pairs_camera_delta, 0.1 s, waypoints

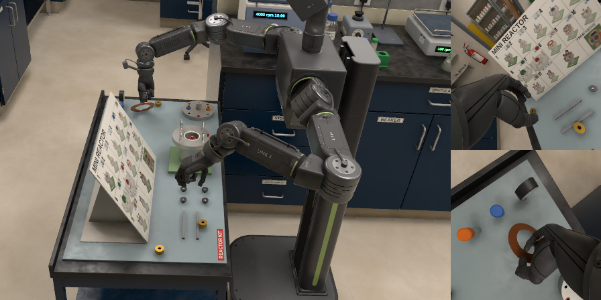R -316 -177 2079, 11 97 -21, -20 23 95, 6, tips 14 25 91, 16 50 92, 5 38 53, -8 36 47, -18 35 43. L -93 91 1496, -8 82 57, 100 4 8, 31, tips 13 -17 105, 20 -61 105, 5 -61 106, -9 -34 56, -18 -33 50. Base. Camera 1146, 8 -82 -57

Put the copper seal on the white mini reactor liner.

R: position x=-2 y=-13 z=+4 rotation rx=-9.4 ry=+0.3 rz=-1.7 grip=-6 thumb thumb_x=+1 thumb_y=+5 thumb_z=-3 index index_x=+1 index_y=-8 index_z=-5 middle middle_x=+0 middle_y=+0 middle_z=+0 ring ring_x=+0 ring_y=+0 ring_z=+0 little little_x=+0 little_y=+0 little_z=+0 | L: position x=+0 y=+0 z=+0 rotation rx=+0.2 ry=-0.1 rz=+0.0 grip=+1 thumb thumb_x=+0 thumb_y=+0 thumb_z=+0 index index_x=+0 index_y=+0 index_z=+0 middle middle_x=+0 middle_y=+1 middle_z=+0 ring ring_x=+0 ring_y=+0 ring_z=+0 little little_x=+0 little_y=+0 little_z=+0 | base forward=+0 left=+0 turn_left=+0.0
